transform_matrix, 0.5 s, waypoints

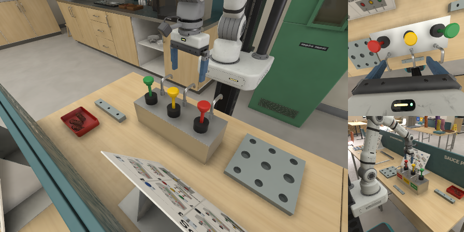R 506 54 297, 0 1 -100, -11 -99 -1, 110. Base. Camera 903 322 556, -55 -46 -70, -63 78 -2
matrix: 0.994 -0.109 0.005 0.506 -0.109 -0.994 0.006 0.054 0.004 -0.006 -1.000 0.297; gripper: 0.110
base: 0.000 0.000 0.000

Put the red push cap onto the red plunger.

matrix: 0.974 -0.228 0.000 0.453 -0.228 -0.974 -0.003 -0.056 0.001 0.003 -1.000 0.300
